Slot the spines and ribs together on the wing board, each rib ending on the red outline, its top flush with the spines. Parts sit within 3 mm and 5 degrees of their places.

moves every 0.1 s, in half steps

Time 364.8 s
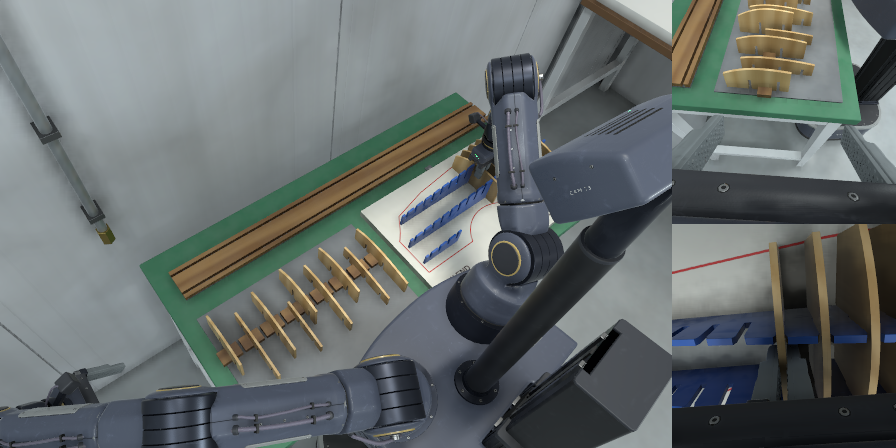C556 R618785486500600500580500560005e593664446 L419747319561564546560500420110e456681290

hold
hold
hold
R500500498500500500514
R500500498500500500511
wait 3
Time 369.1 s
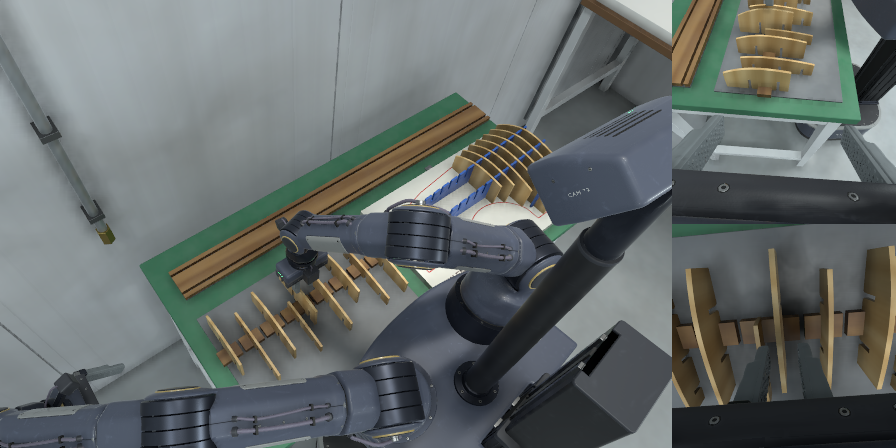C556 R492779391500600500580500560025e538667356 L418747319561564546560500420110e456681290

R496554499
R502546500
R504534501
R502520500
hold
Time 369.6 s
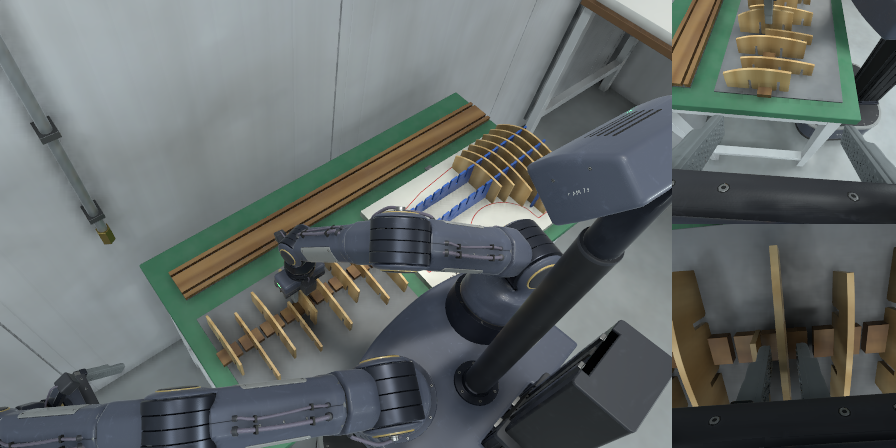C556 R492790391500600499580500560022e533674359 L418747319561564546560500420110e456681290

hold
R504498501500500502495
R504498503
hold
hold
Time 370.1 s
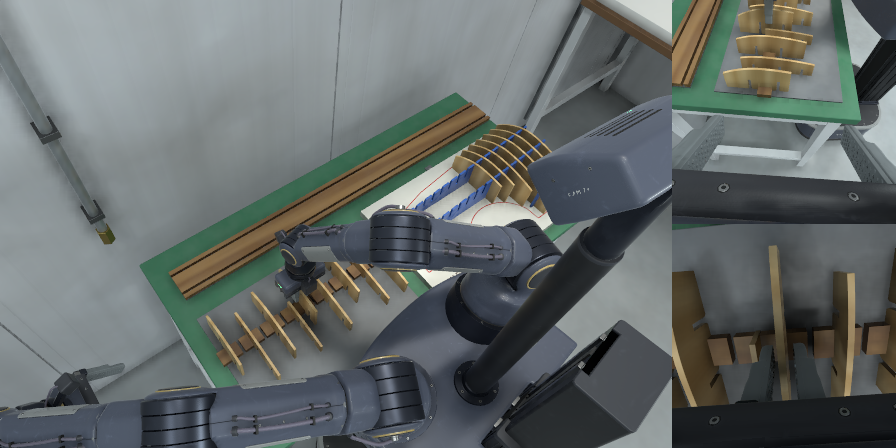C556 R492790391500600499580501560017e533673359 L418747319561564546560500420110e456681290

R502498500502500500496
hold
hold
R502500500500500500487
hold
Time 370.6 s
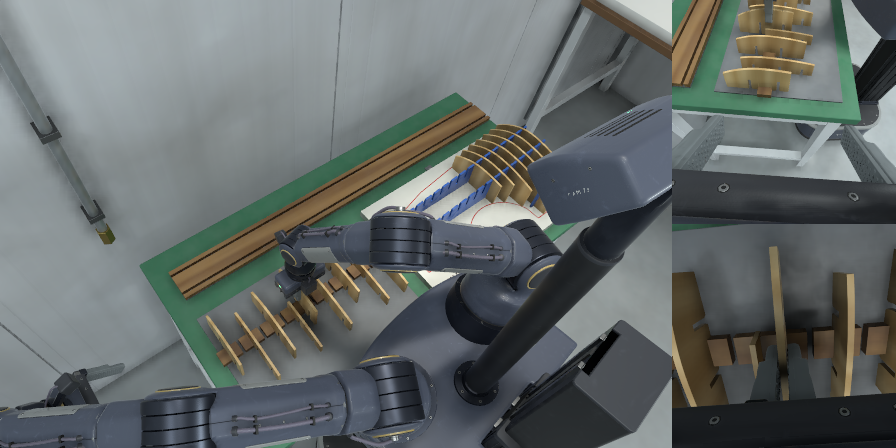C556 R492790391500600500580500560005e533673359 L418747319561564546560500420110e456681290

hold
hold
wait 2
R502488500
R504474501
R504460499
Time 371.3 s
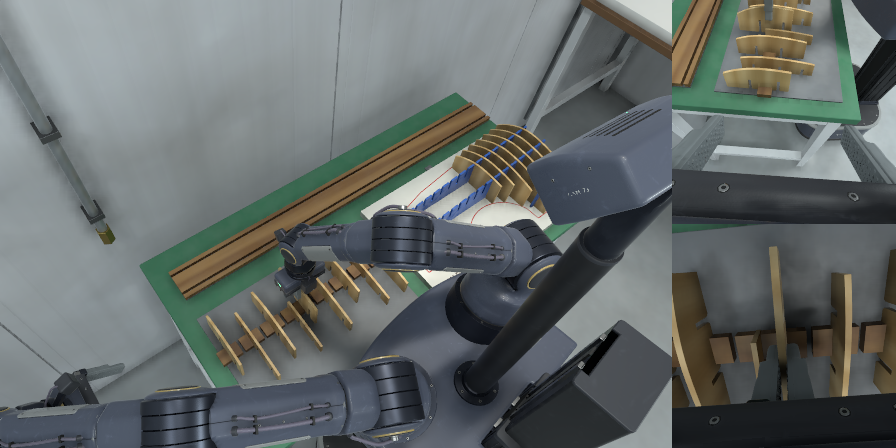C556 R492788391499600500580500560005e534672358 L418747319561564546560500420110e456681291

R504446499e521474486
R504432499e528468485
R508424502e533460490
R525428517e535456501
R546436534e538452512
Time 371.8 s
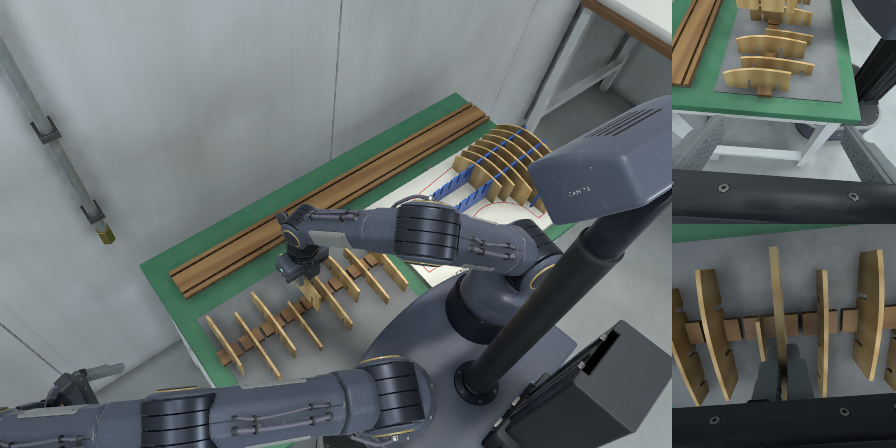C556 R494771393499600500580500560005e543661356 L418747319561564546560500420110e456680290

R564454548e536454524
R576466557e536456532
R583472562e535458538
R583474564500500500500e535462538
R585478564e532466541
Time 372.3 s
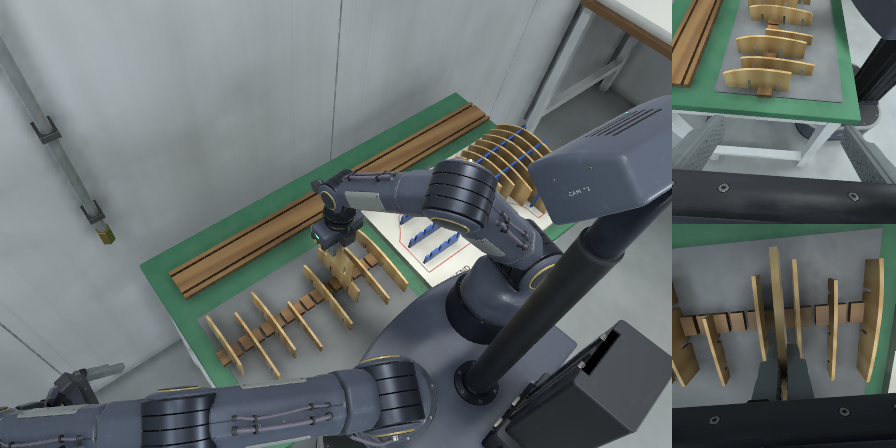C556 R514761408499600500580501560005e553649366 L418747319561564546560500420110e456681290

R585484562e530472543
R585486562e531474545
R585488562e533476548
R585492564e530480551
R585496564e526486552
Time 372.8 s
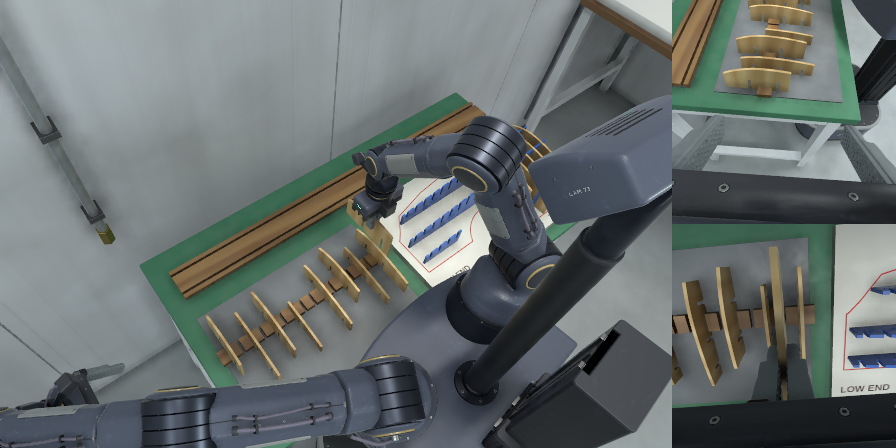C556 R536758425499600500580501560005e563641379 L418747319561564546560500420110e456681290

R583500564e524490554
R585504564500500500500e525492558
R587504565
R589502565
R589502565
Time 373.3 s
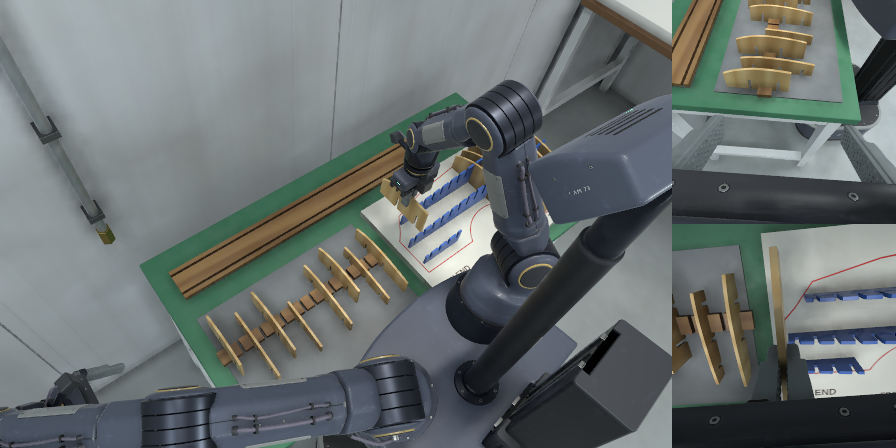C556 R559759443499600499580502560005e571639395 L418747319561564546560500420110e456681290

R585504564
R584504566e525508556
R584502566
R585498564
R587496563
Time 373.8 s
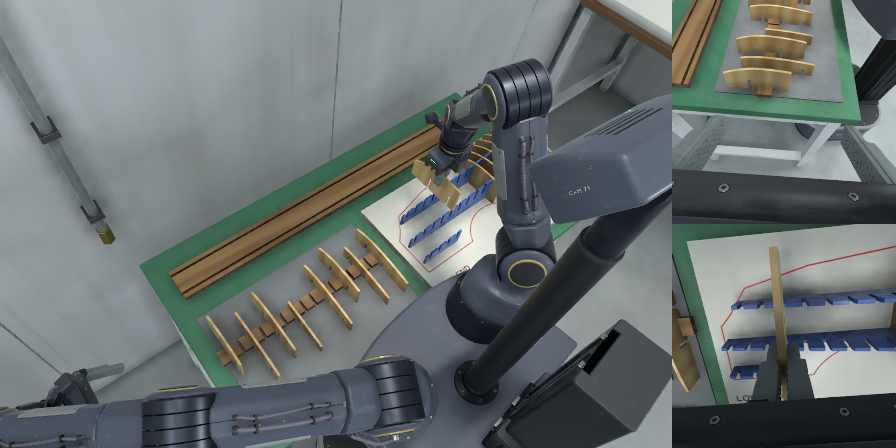C556 R582759460499600499580502560005e581640411 L418747319561564546560500420110e456681290

R589498561
R588500559e524518550
R582500556
R573500550
R564504544
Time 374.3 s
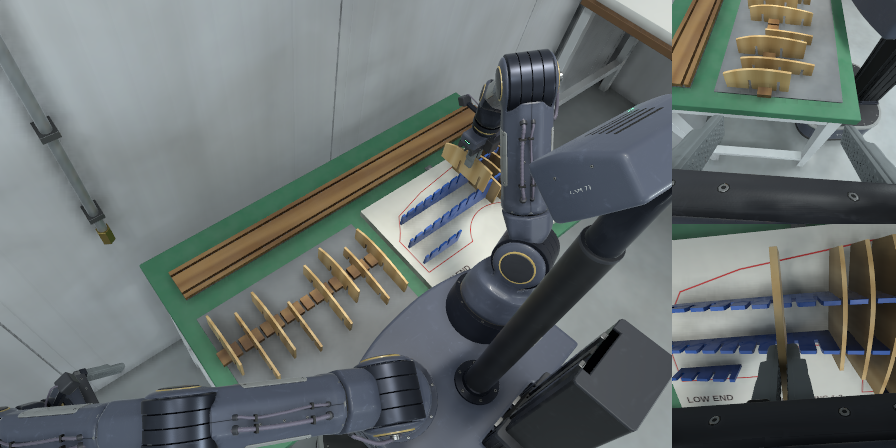C556 R604759476499600499580502560005e589645424 L418747319561564546560500420110e456681290

R552508537
R532516525
R518522514
R509522506
R504518501
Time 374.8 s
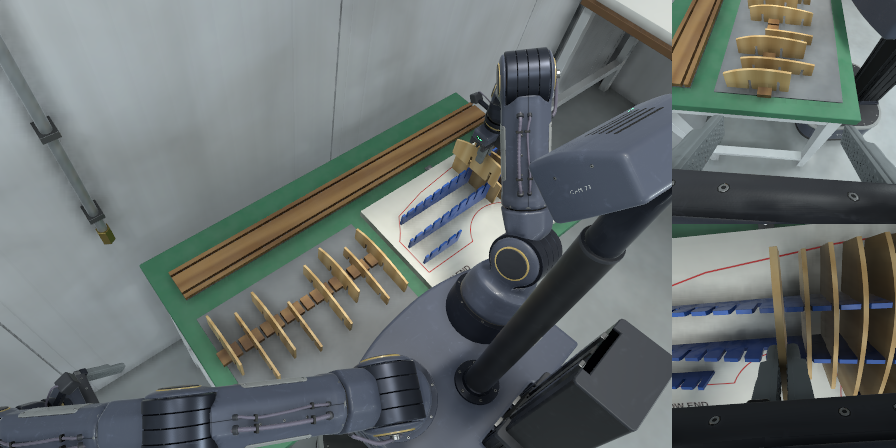C556 R612764482499600499580501560005e591650431 L419747319561564546560500420110e456681290

R502510500
hold
hold
hold
R500500498
R498504498
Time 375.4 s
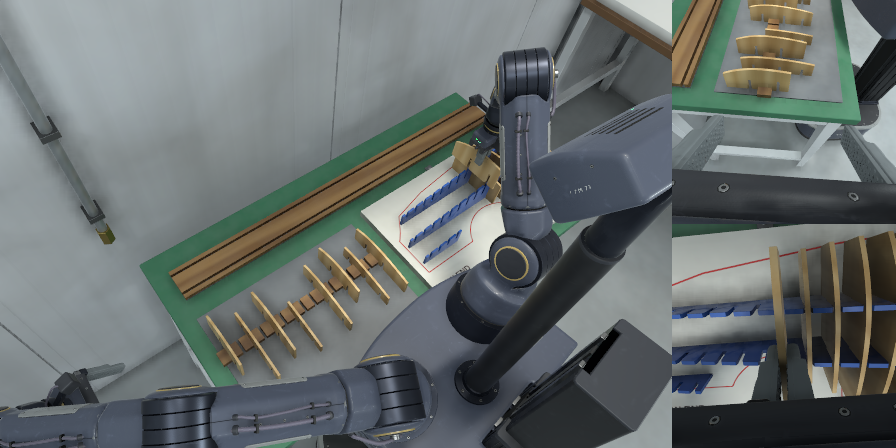C556 R612765482499600499580501560005e591651432 L419747319561564546560500420110e456681290

R498508498502500498500
R498508498
R500508498
R500508498
R502510498
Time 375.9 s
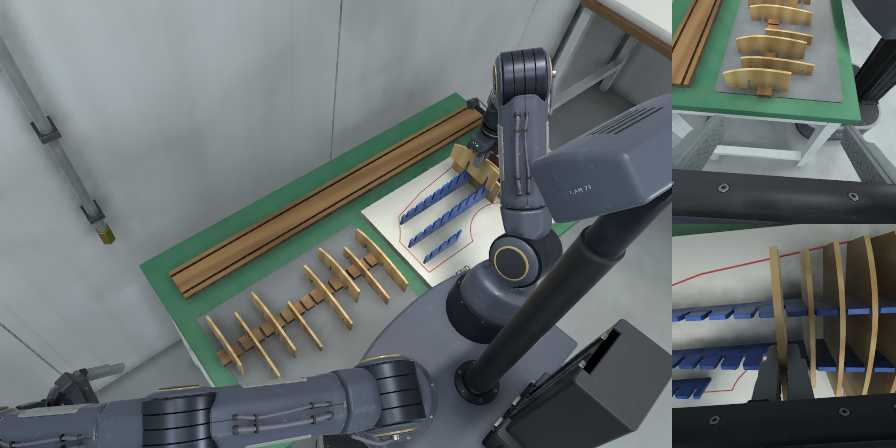C556 R611768482500600500580500560005e590651433 L419747319561564546560500420110e456681290

R502512498
R504512499
R502510500
R502508500
R502510500
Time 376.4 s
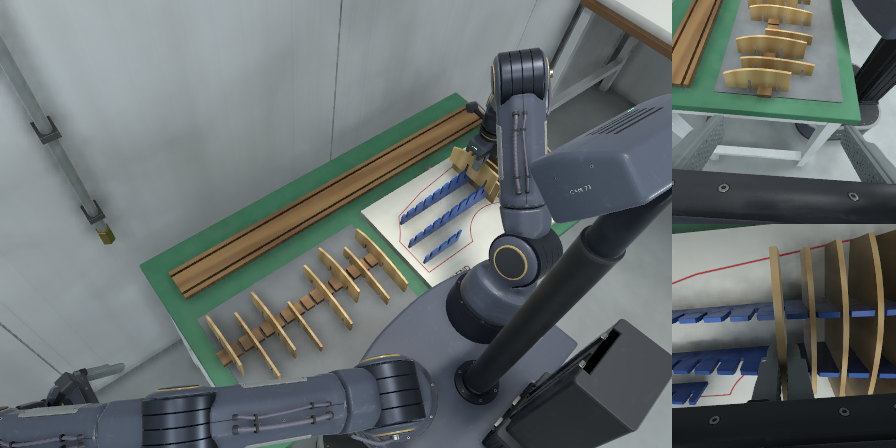C556 R611771482500600500580500560005e590653435 L419747319561564546560500420110e456681290

R502510498e492510509
R502510498
R500510498
R502510498
R502508498
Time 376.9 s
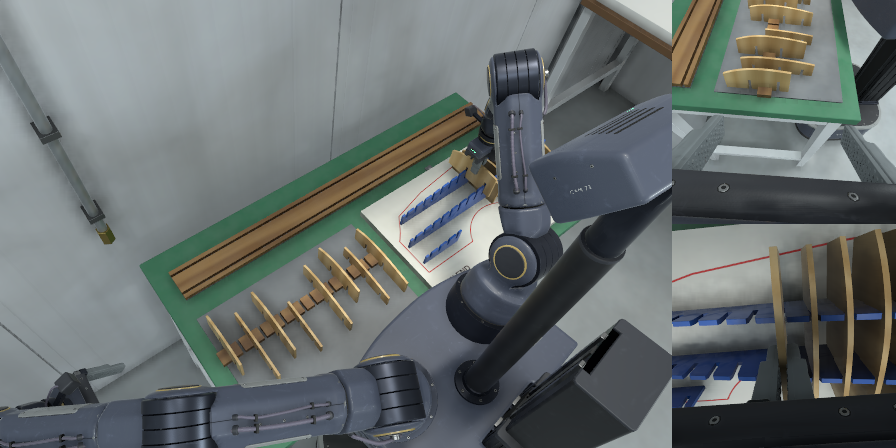C556 R612774481500600500580500560005e590655437 L419747319561564546560500420110e456681290

R500506498
hold
R502500500
hold
hold
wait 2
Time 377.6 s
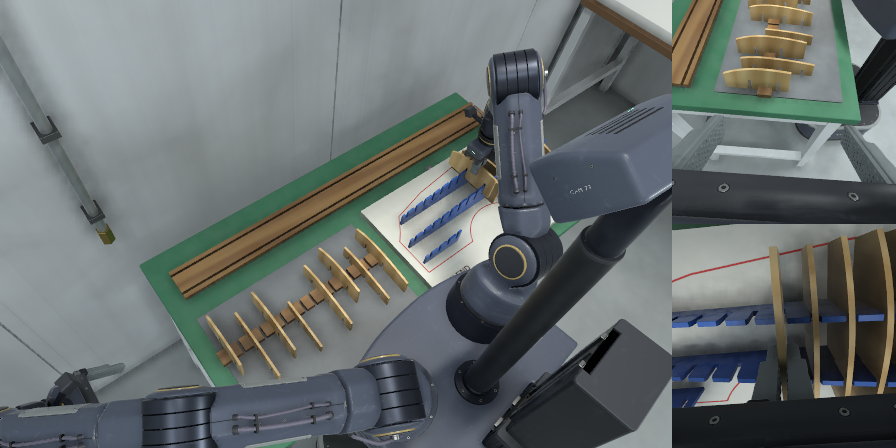C556 R611775481500600500580500560005e590655437 L419747319561564546560500420110e456681290

R502502500500502502500
R502504500
R502508500
R500510500
R500510500
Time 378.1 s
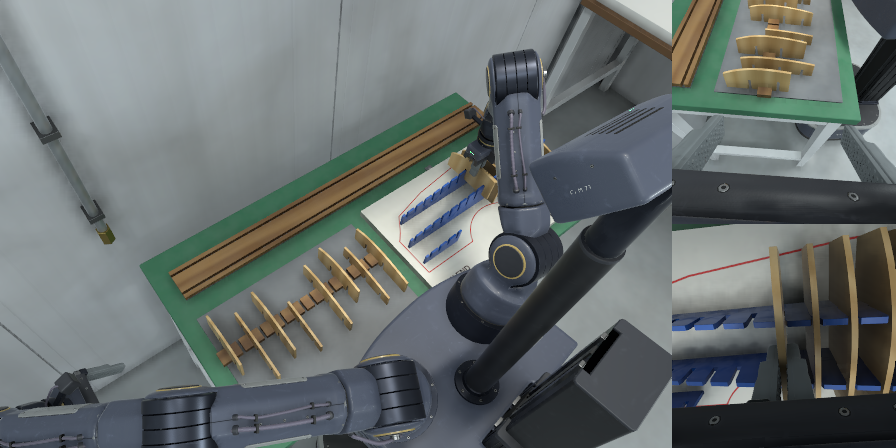C556 R611777482499600500580501560005e590657438 L419747319561564546560500420110e456681290

R500510500
R500508500
R500508498
R500510498500500500500
R500512498
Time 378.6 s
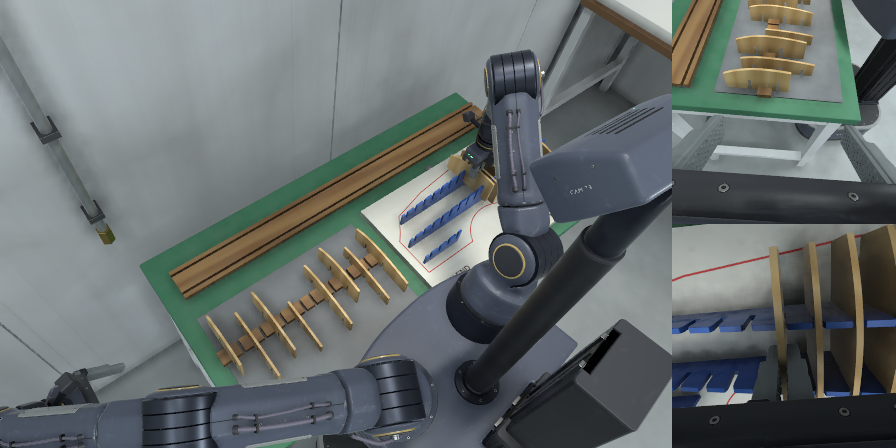C556 R611780482500600500580500560005e590658440 L419747319561564546560500420110e456681290

R500510498
R498510498
R498510498
R498510500
R498510500
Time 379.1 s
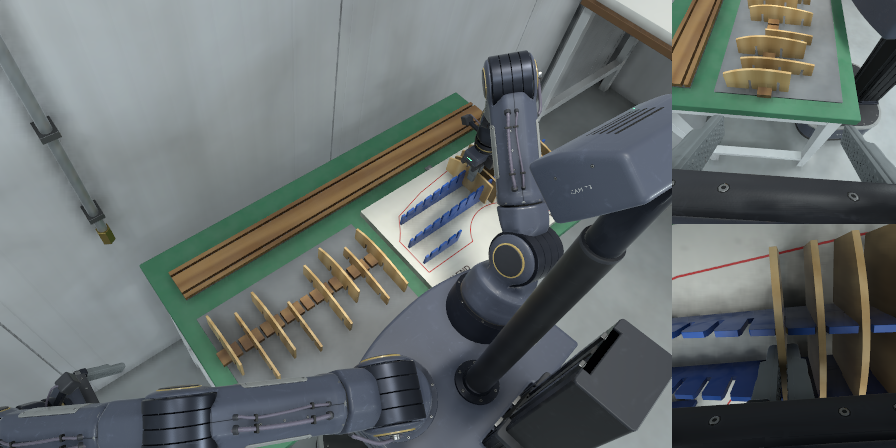C556 R611783482500600500580500560005e590660442 L419747319561564546560500420110e456681290

R500510500
R500510500
R500510500
R498510500
R498508500
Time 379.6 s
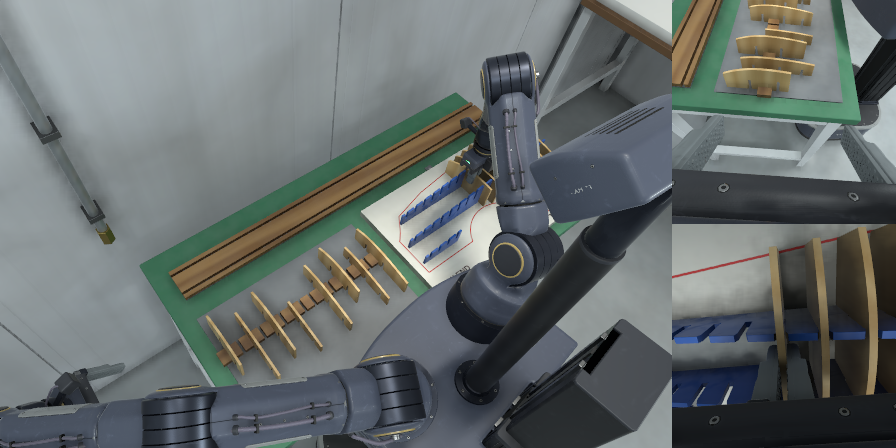C556 R611785482500600500580500560005e590662443 L419747319561564546560500420110e456681290

R500506498
R500504498
R500504498
R500504498
R500504498
R500506498
R500508498
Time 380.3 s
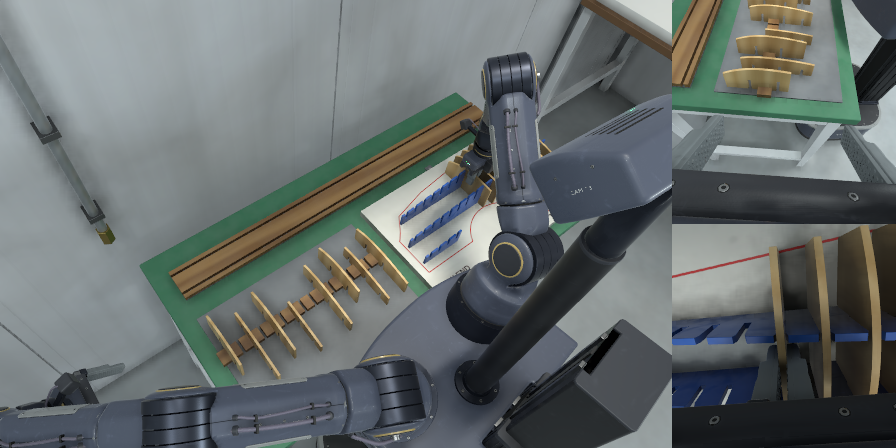C556 R611786482500600500580500560005e590662444 L419747319561564546560500420110e456681290

hold
R502500500
hold
hold
R500500498
hold
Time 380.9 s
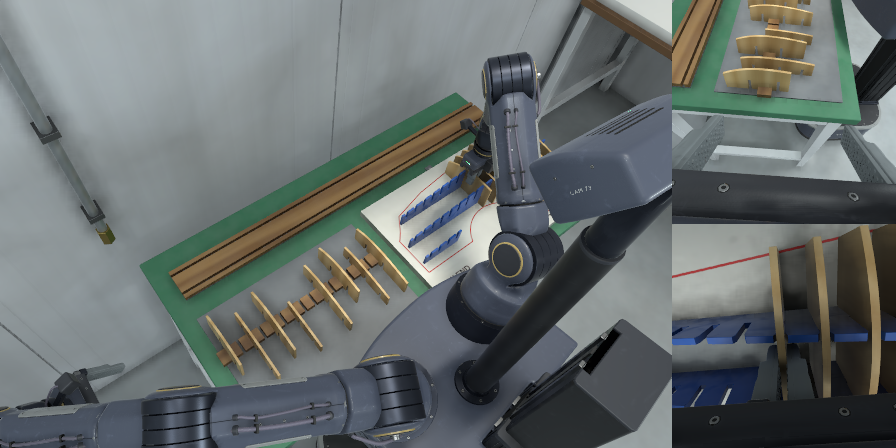C556 R611786482499600500580500560005e590662444 L419747319561564546560500420110e456681290

hold
R500500498500500500515
R500500498500500500511
hold
hold
hold
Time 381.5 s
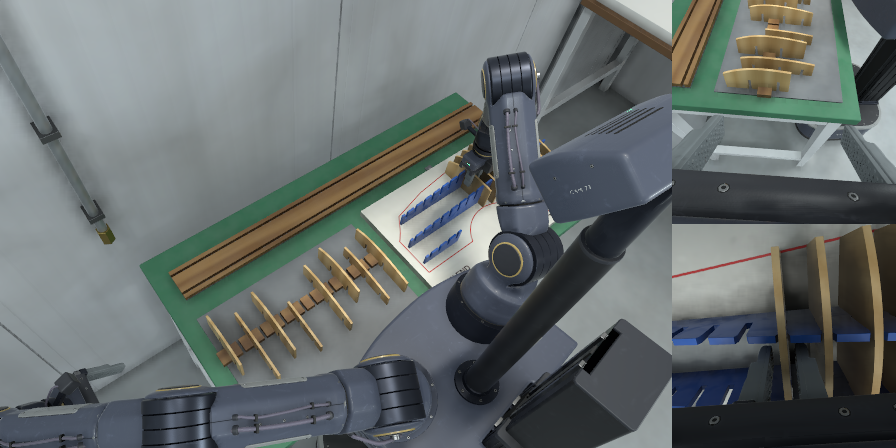C556 R611786481500600500580500560016e590662444 L419747319561564546560500420110e456681290

R502486500
R502472500
R498456498
R493448496
R479452485
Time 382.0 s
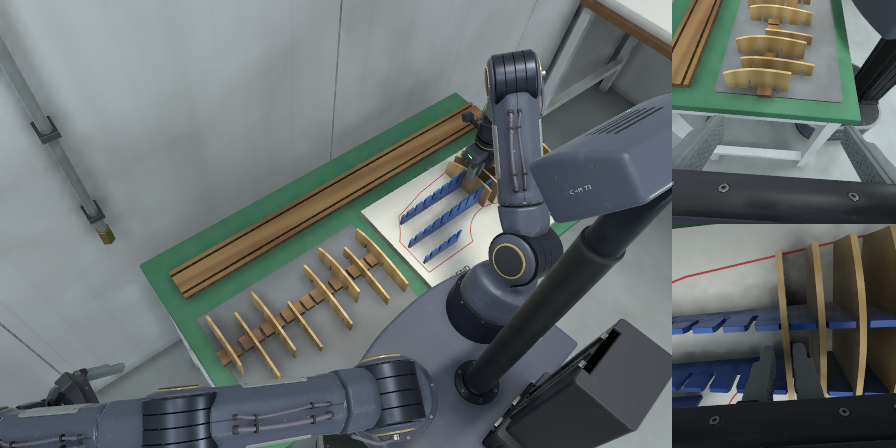C556 R610778481500600500580500560016e590657438 L419747319561564546560500420110e456681290

R461464470500500502504
R442480453
R429494440498500500500
R424502435e453482460
R424506435e451486459
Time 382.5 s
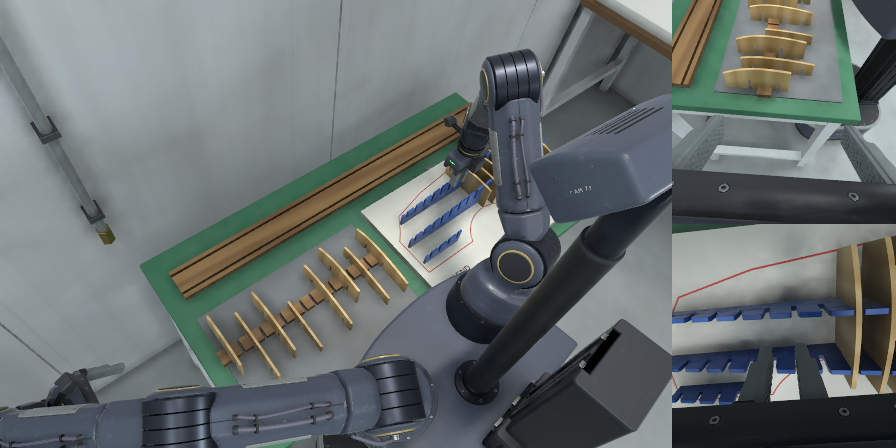C556 R594773468499600500580501560020e582649427 L419747319561564546560500420110e456681290

R422504435e456488458
R423502437e456488454
R419500438
R420498443
R418498440
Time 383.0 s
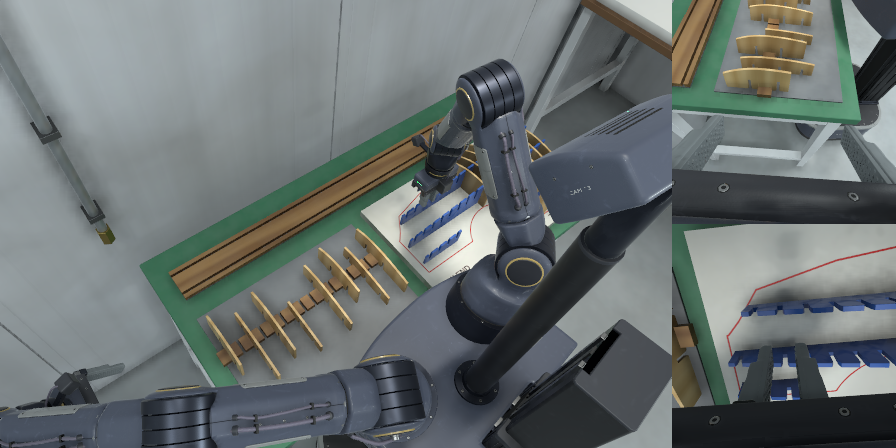C556 R571773452500600500580500560020e570646414 L418747319561564546560500420110e456681290

R419500438500500500504
R419502436
R419504438e453506441
R419502436e454508437
R420500434e459510430
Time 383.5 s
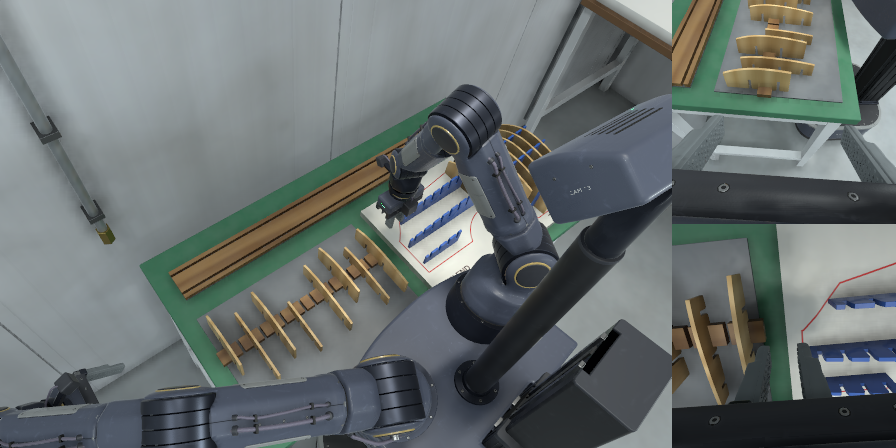C556 R548774435500600500580500560024e557647397 L418747319561564546560500420110e456681290

R422498435e466512430
R422500435e467516432
R420500434e469518432
R419500436e473522433
R419500438e475524436
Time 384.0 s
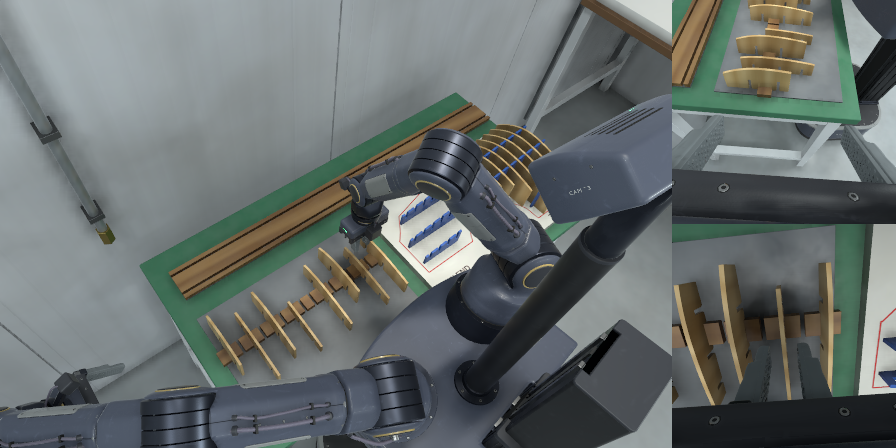C556 R526774417500600500580500560024e548651378 L418747319561564546560500420110e456681290

R420500441498498502504e477526442
R417500438
R413500437
R415500438
R417504436
